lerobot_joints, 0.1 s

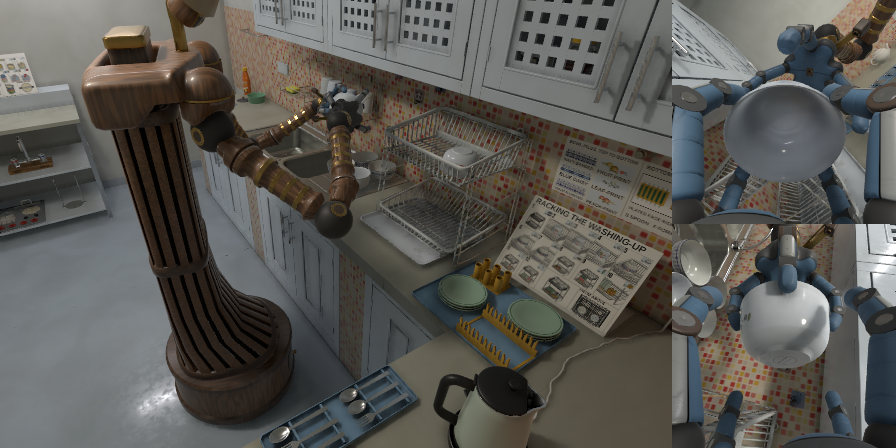R joints 52 64 -83 132 51 -34 60, 628 80 467, 45 88 -16, 62 -17 77, 187, tips 0 -104 180, 103 0 180, 0 103 180, -102 0 180. L joints 63 35 -57 108 126 -70 32, 636 156 456, 11 -98 19, -99 -11 0, 129, tips 0 74 179, 72 -1 179, -1 -75 179, -77 -1 179. Torso joints 404. Base. Camera 78 -1462 980, 25 80 -54, 95 -31 0
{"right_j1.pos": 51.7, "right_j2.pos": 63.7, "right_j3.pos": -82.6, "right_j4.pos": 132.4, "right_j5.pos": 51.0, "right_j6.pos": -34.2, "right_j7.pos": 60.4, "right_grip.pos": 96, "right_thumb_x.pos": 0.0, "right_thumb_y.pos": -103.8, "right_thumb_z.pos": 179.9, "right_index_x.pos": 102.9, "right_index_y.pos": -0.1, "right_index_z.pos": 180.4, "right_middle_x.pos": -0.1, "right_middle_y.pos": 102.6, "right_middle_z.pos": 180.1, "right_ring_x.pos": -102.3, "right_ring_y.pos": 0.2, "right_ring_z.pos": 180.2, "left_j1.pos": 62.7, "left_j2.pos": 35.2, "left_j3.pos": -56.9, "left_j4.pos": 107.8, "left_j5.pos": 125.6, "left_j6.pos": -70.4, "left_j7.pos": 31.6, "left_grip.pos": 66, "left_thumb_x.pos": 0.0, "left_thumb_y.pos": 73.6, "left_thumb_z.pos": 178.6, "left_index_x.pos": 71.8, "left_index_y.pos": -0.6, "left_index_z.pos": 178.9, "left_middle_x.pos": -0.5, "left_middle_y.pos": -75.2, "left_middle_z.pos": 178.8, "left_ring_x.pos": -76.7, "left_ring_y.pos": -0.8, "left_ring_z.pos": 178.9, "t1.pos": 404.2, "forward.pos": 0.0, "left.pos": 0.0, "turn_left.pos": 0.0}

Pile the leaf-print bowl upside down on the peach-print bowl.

{"right_j1.pos": 47.4, "right_j2.pos": 62.7, "right_j3.pos": -81.7, "right_j4.pos": 129.8, "right_j5.pos": 47.5, "right_j6.pos": -35.4, "right_j7.pos": 62.3, "right_grip.pos": 91, "right_thumb_x.pos": 0.0, "right_thumb_y.pos": -97.9, "right_thumb_z.pos": 180.9, "right_index_x.pos": 91.9, "right_index_y.pos": -0.1, "right_index_z.pos": 182.4, "right_middle_x.pos": -0.1, "right_middle_y.pos": 91.6, "right_middle_z.pos": 182.1, "right_ring_x.pos": -91.3, "right_ring_y.pos": 0.2, "right_ring_z.pos": 182.2, "left_j1.pos": 62.7, "left_j2.pos": 35.0, "left_j3.pos": -56.9, "left_j4.pos": 107.8, "left_j5.pos": 125.6, "left_j6.pos": -70.5, "left_j7.pos": 31.5, "left_grip.pos": 58, "left_thumb_x.pos": 0.0, "left_thumb_y.pos": 58.3, "left_thumb_z.pos": 176.7, "left_index_x.pos": 48.8, "left_index_y.pos": -1.3, "left_index_z.pos": 175.9, "left_middle_x.pos": -0.2, "left_middle_y.pos": -49.7, "left_middle_z.pos": 176.1, "left_ring_x.pos": -52.7, "left_ring_y.pos": -2.5, "left_ring_z.pos": 176.9, "t1.pos": 405.2, "forward.pos": -0.1, "left.pos": -0.2, "turn_left.pos": 0.0}
